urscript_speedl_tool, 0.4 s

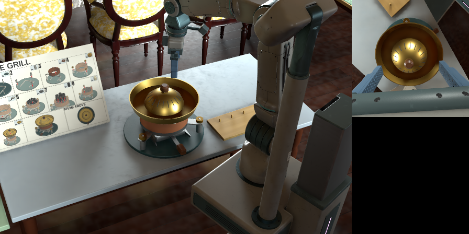R 29 951 1443, 0 100 0, -8 0 -100, 110. Base. Camera 1259, 2 63 77, 100 -3 0

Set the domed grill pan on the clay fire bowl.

speedl(in_tool([0.042, 0.003, -0.053, 0.00, 0.00, 0.00]), a=5)
rq_move(0)
set_base([0.000, 0.000, 0.000])
